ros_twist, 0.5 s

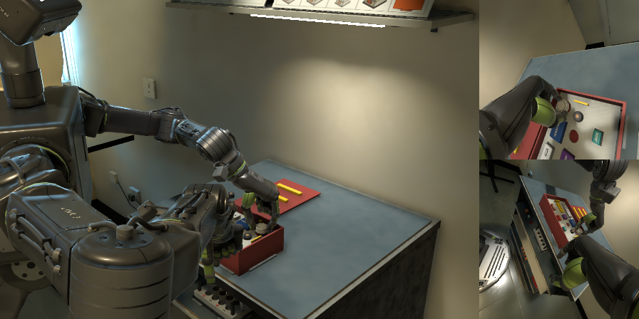R 322 -144 105, 1 0 -100, 37 93 0, 24, tips 15 20 124, 15 74 125, 7 44 74, -10 40 66, -22 39 60. L 470 38 75, 0 -1 -100, -97 26 0, 12, tips 15 -28 124, 16 -65 125, 6 -45 63, -10 -43 56, -22 -42 51. Base. Camera 202 -884 640, 21 90 -38, 97 -24 -2

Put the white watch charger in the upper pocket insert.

right_twist: {linear: {x: 0.000, y: 0.000, z: 0.000}, angular: {x: 0.00, y: 0.00, z: 0.00}}
right_gripper: {position: 0.024}
right_thumb: {thumb_x: 0.000, thumb_y: 0.000, thumb_z: 0.000}
right_index: {index_x: 0.000, index_y: 0.000, index_z: 0.000}
right_middle: {middle_x: 0.000, middle_y: 0.000, middle_z: 0.000}
right_ring: {ring_x: 0.000, ring_y: 0.000, ring_z: 0.000}
right_little: {little_x: 0.000, little_y: 0.000, little_z: 0.000}
left_twist: {linear: {x: -0.001, y: -0.001, z: -0.008}, angular: {x: 0.00, y: 0.00, z: -0.01}}
left_gripper: {position: 0.011}
left_thumb: {thumb_x: -0.002, thumb_y: 0.025, thumb_z: 0.007}
left_index: {index_x: -0.003, index_y: -0.025, index_z: 0.007}
left_middle: {middle_x: 0.000, middle_y: 0.000, middle_z: 0.000}
left_ring: {ring_x: 0.000, ring_y: 0.000, ring_z: 0.000}
left_little: {little_x: 0.000, little_y: 0.000, little_z: 0.000}
cmd_vel: {linear: {x: 0.000, y: 0.000}, angular: {z: 0.000}}
